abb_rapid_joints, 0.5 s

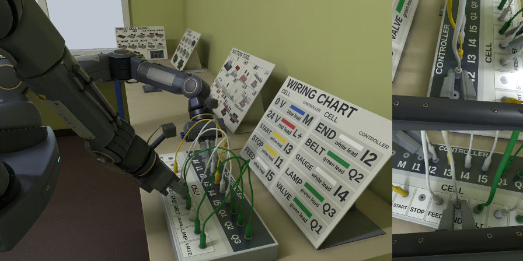R joints 21 37 19 127 26 -23 -62, 489 -175 854, 61 20 -77, 31 -95 0, 11. L joints 15 84 64 66 -57 54 -50, 594 -81 854, 3 -65 -76, -100 -4 0, 10. Torso joints 503. Base. Camera 388 -723 1267, 22 88 -42, 97 -25 0
T_ROB_R: MoveAbsJ [21.0,36.8,18.7,126.7,25.7,-22.8,-61.6], vmax, fine, tool0;
T_ROB_R: g_MoveTo 10.6;
T_ROB_L: MoveAbsJ [15.5,83.6,63.5,66.2,-56.6,54.0,-49.5], vmax, fine, tool0;
T_ROB_L: g_MoveTo 10.2;
Set_torso [503.4];
Set_base [0.0,0.0,0.0];

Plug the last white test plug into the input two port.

T_ROB_R: MoveAbsJ [21.8,38.5,19.1,126.5,24.4,-24.1,-61.2], vmax, fine, tool0;
T_ROB_R: g_MoveTo 0.0;
T_ROB_L: MoveAbsJ [15.4,84.3,63.0,65.8,-56.8,53.6,-49.9], vmax, fine, tool0;
T_ROB_L: g_MoveTo 0.3;
Set_base [0.1,0.0,0.0];
